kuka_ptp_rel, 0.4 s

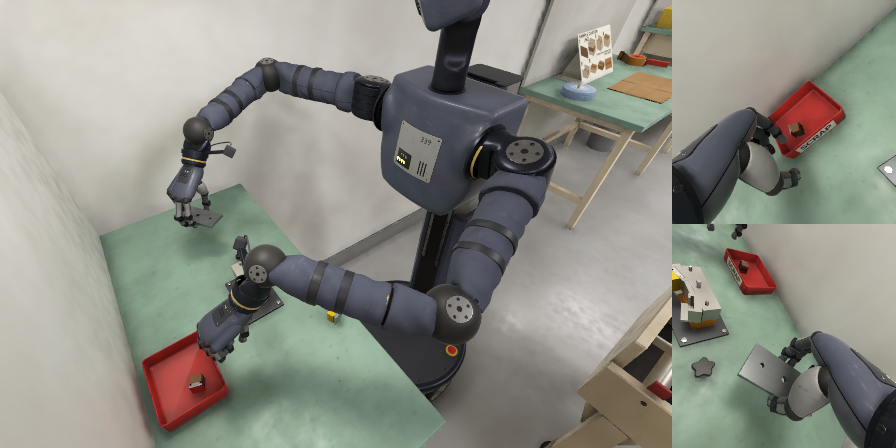R joints 99 63 -107 93 96 -44 -5, 592 -312 143, 0 0 -100, 84 54 0, 46, tips 15 16 124, 24 77 125, 6 77 125, -10 43 56, -22 42 51. L joints 70 21 -69 79 42 -73 47, 674 66 111, 1 0 -100, -99 13 -1, 26, tips 16 -19 124, 15 -75 125, 7 -43 74, -10 -40 66, -21 -39 60. Torso joints 724. Base. Camera 688 466 737, -43 -60 -68, -81 59 -1

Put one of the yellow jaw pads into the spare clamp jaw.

R: PTP_REL {A1 0.05, A2 0.01, A3 -0.04, A4 0.15, A5 -0.16, A6 0.01, A7 0.19}
R: GRIP(31.9)
L: PTP_REL {A1 -3.69, A2 5.07, A3 -0.67, A4 18.64, A5 -6.15, A6 -13.35, A7 17.58}
L: GRIP(25.4)
